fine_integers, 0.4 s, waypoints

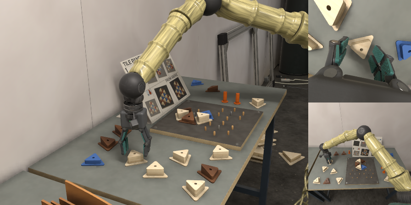R 913 -203 50, -1 0 -100, 82 -57 0, 66. Base. Camera 1254 821 625, -35 -87 -35, -92 38 -3
91322,-20308,5041,-27849,-14489,82,6562,0,0,0

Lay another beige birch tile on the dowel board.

91321,-20194,3826,-27847,-14490,64,6564,5,0,-4
